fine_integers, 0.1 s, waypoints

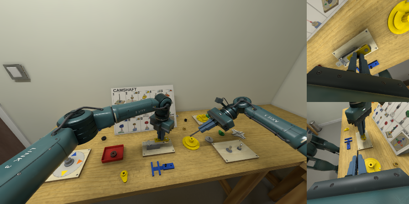R 500 -242 964, -12 81 -58, 99 14 -1, 4. L 512 -46 901, 0 0 -100, -63 -77 0, 9. Base. Camera 121 -1 1311, 89 -1 -46, -1 -100 0
50017,-24244,96415,-15124,-17324,-7758,438,51222,-4569,90121,29577,-10578,46,896,0,0,0

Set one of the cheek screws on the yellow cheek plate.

49997,-24299,96416,-15123,-17326,-7761,45,51217,-4546,90096,28263,-13637,-61,665,0,7,2
